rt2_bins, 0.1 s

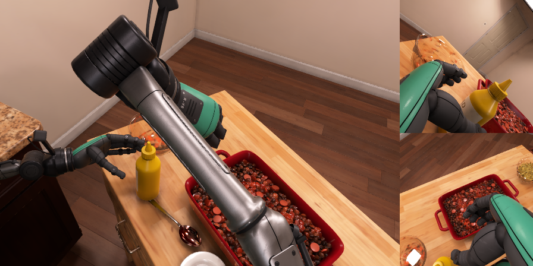R 490 -140 349, 46 38 -80, 29 -92 -27, 58, tips 15 10 124, 21 83 125, 4 84 125, -12 84 122, -27 86 109. L 515 19 115, 16 -98 -12, -99 -16 -1, 92, tips 15 7 124, 21 -101 125, 4 -101 125, -12 -101 122, -28 -101 104. Camera 171 -288 675, 65 25 -71, 44 -89 9

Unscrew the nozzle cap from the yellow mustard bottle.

0 128 134 132 133 132 121 100 128 128 128 128 128 128 128 128 128 128 128 128 128 128 128 129 127 124 122 127 130 9 128 128 128 128 128 128 128 128 128 128 128 128 128 128 128
